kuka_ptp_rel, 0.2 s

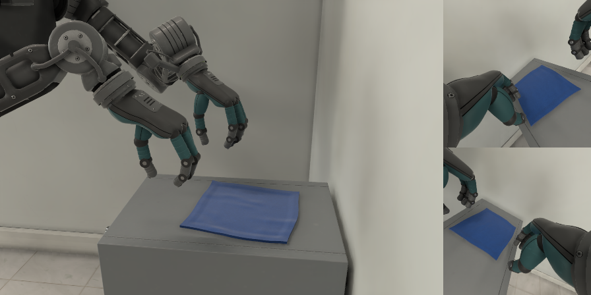R joints 35 38 -31 106 39 -78 28, 593 -206 737, 1 8 -100, 99 17 2, 37, tips 15 20 125, 21 72 125, 4 72 125, -12 73 122. L joints 48 10 -51 92 16 -87 51, 599 -16 727, 2 -7 -100, -100 3 -2, 37, tips 15 -20 125, 21 -72 125, 4 -72 125, -12 -72 122. Torso joints 130. Base. Camera 893 -709 994, -36 87 -35, 93 38 -1

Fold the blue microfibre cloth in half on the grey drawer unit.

R: PTP_REL {A1 0.50, A2 -3.98, A3 -2.99, A4 -4.87, A5 -2.48, A6 3.53, A7 -1.18}
R: GRIP(31.6)
R: SET_thumb({thumb_x 0.0, thumb_y 1.6, thumb_z 0.0})
R: SET_index({index_x 0.0, index_y -0.5, index_z 0.0})
R: SET_middle({middle_x 0.0, middle_y -1.2, middle_z 0.0})
L: PTP_REL {A1 -1.96, A2 -0.10, A3 -0.82, A4 -2.20, A5 -1.27, A6 4.48, A7 0.48}
L: GRIP(31.6)
L: SET_thumb({thumb_x 0.0, thumb_y -1.6, thumb_z 0.0})
L: SET_index({index_x 0.0, index_y 0.5, index_z 0.0})
L: SET_middle({middle_x 0.0, middle_y 1.2, middle_z 0.0})
